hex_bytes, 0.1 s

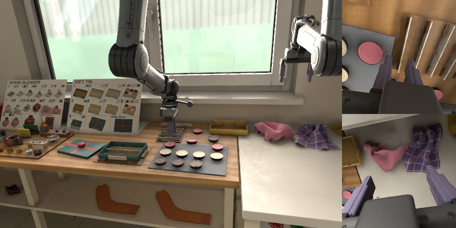R 502 214 972, 4 98 17, 97 0 -23, 94. L -22 435 996, 0 100 0, 22 0 98, 26. Base. Camera 488, -2 33 94, 100 6 0

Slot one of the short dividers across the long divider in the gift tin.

8008008008008008000007FC815831800800800B9B800800800
